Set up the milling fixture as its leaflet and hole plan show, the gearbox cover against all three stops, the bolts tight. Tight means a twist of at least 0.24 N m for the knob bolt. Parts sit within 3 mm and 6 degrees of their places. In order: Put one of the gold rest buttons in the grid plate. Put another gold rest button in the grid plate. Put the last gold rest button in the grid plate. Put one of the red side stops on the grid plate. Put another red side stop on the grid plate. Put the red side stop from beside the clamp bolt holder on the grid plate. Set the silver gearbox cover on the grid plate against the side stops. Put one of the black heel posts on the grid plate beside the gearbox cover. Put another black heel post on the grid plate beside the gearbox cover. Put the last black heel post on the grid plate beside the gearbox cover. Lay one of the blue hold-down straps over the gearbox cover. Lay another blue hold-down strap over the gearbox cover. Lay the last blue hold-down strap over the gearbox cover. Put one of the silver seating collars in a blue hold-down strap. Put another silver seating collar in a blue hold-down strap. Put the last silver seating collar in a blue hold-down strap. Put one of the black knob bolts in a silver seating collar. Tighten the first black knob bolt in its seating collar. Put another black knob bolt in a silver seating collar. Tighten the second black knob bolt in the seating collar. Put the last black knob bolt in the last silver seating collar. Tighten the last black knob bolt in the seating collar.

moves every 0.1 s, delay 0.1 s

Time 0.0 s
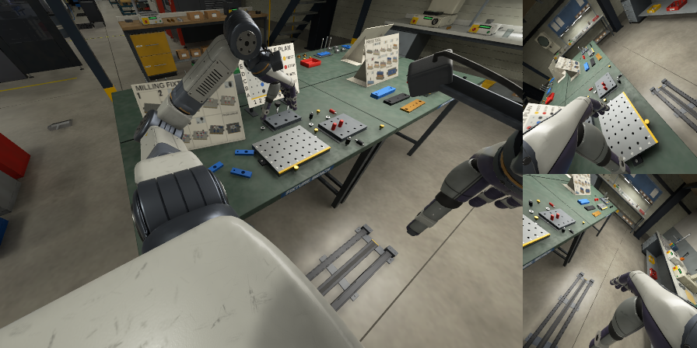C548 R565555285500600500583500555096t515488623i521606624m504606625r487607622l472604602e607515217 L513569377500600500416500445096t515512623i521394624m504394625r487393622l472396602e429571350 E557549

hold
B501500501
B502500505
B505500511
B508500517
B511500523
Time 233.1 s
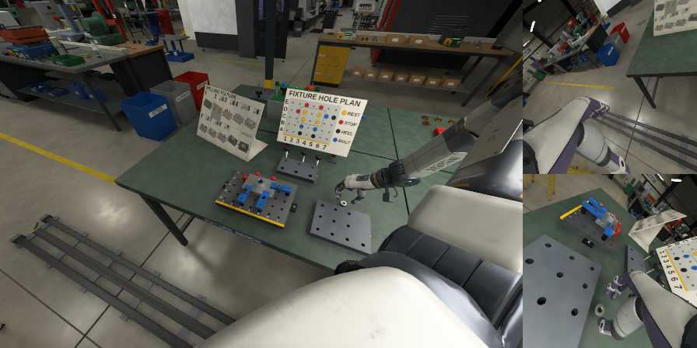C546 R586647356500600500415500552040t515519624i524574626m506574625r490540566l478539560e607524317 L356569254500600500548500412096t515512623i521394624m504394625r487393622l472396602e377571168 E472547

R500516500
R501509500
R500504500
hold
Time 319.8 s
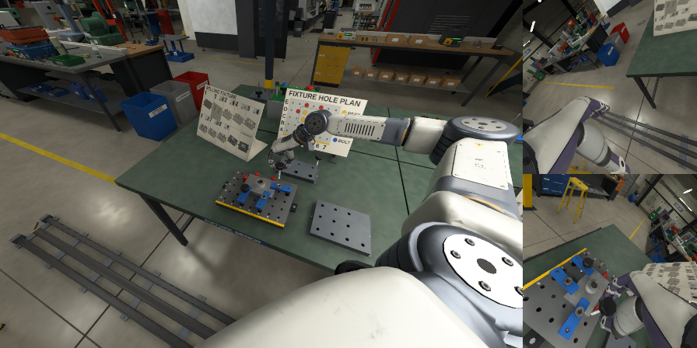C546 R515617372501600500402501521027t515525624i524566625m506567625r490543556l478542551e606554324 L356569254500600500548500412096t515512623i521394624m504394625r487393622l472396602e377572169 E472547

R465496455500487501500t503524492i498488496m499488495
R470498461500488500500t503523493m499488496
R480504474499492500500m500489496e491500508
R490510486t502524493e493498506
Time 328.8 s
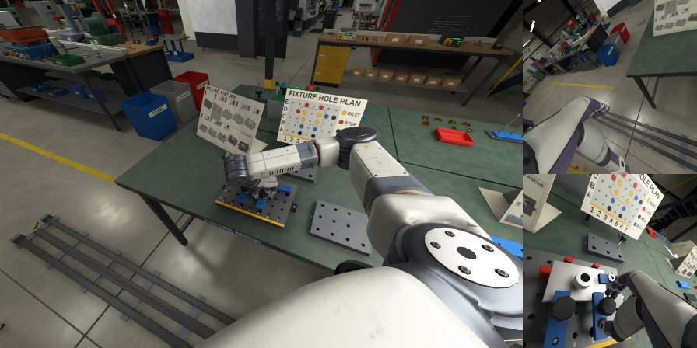C546 R501633353500600500578500562044t514517624i524576625m507576625r490542559l478541554e562572344 L356569254500600500548500412096t515512623i521394624m504394625r487393622l472396602e377572169 E472547

R500501501500475500500l500500503e514486500
R500500501500454500500r500498503l500500502
R501500499500441500500r500500502l500500502
R501500499500438500500
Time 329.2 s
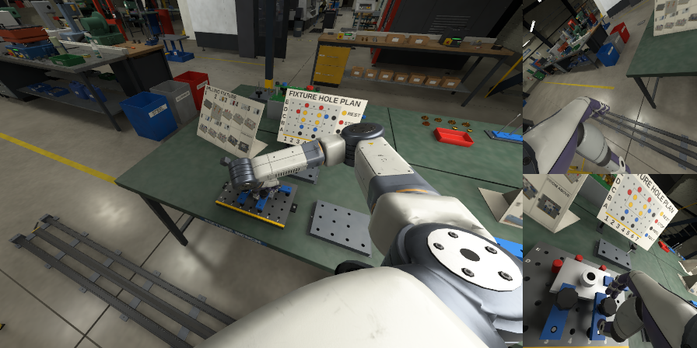C546 R501634353500600500557500582045t514517624i523577625m506577625r490540565l478540558e567568343 L356570254500600500548500412096t515512623i521394624m504394625r487393622l472396602e377572168 E472547

R501500499500436501500
R500500500500436501500
R500499500500437501500e551480475
R500499500500439501500
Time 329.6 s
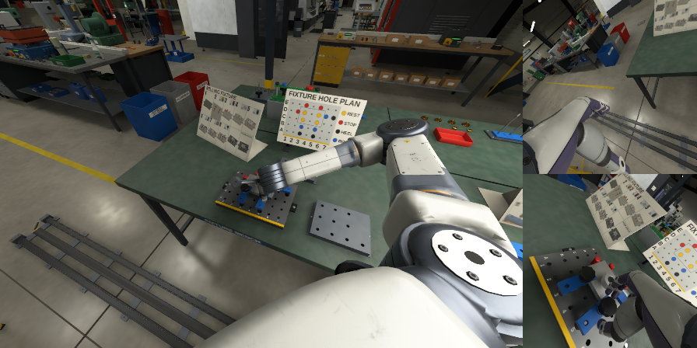C546 R501634353500600499479501598045t514517624i523577625m506577625r490540566l478539559e586562337 L356570254500600500548500412096t515512623i521394624m504394625r487393622l472396602e377572169 E472547

R500499500500447501500
R500500500500455501500
R500500501500460501500
R500499501499464501500
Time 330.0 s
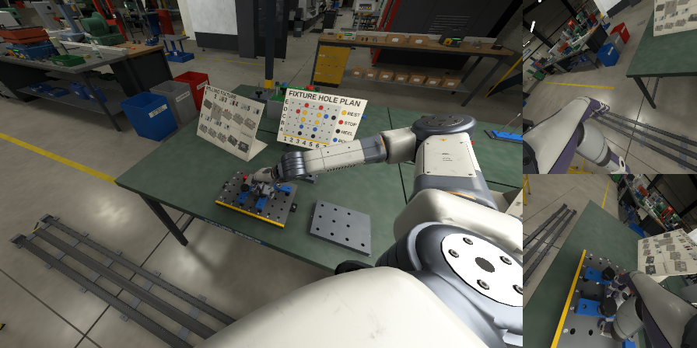C546 R501634353502600500420501559045t514517624i523577625m506577625r490541566l478539559e598556331 L356569254500600500548500412096t515512623i521394624m504394625r487393622l472396602e377572169 E472547

R500499502499467501500
R500500501500468501500e492489506 Le500499500
R500500501500469501500
R500500501500466500500
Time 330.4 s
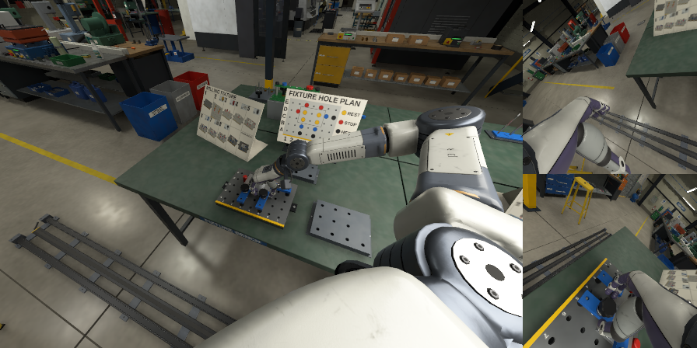C546 R501634353501600499402501518045t514517624i523577625m506577625r490541566l478539559e597552332 L356569254500600500548500412096t515512623i521394624m504394625r487393622l472396602e377572169 E472547

R500500500500462500500
R499500500500459500500e483509511
R499500500500453500500
R499500500500445500500e463508520
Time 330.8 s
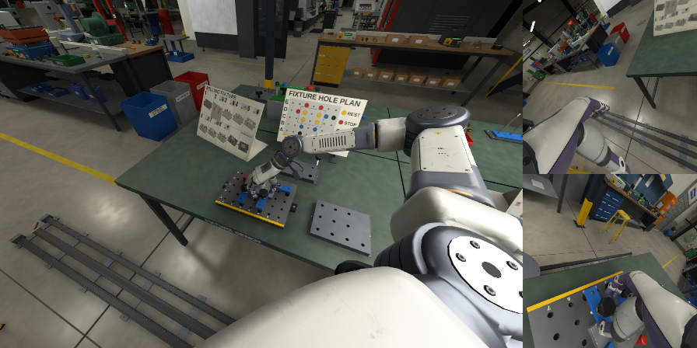C546 R501634353501600500404501471045t514517624i523577625m506577625r490541566l478539559e592554335 L356569254500600500548500412096t515512623i521394624m504394625r487393622l472396602e377572169 E472547

R499500499499439500500
R499500500499436500500e449505521
R500500500500436500500
R500500500500437500500e448499515
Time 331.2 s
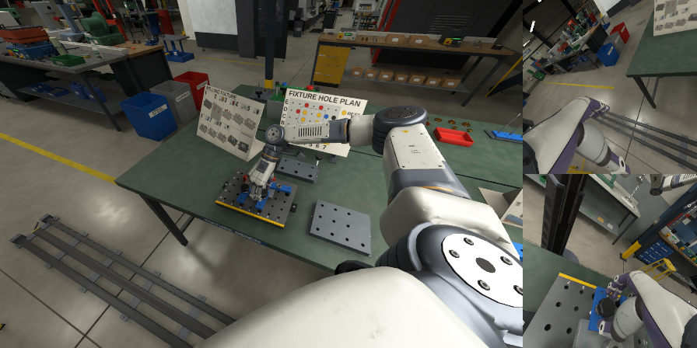C546 R501633353500600500450500414045t514517624i523577625m506577625r490541566l478539559e577557342 L356570254500600500548500412096t515512623i521394624m504394625r487393622l472396602e377572169 E472547

R500500500500437499500
R500500500501436499500e452494509
R500501500501436499500
R501500501501438499500
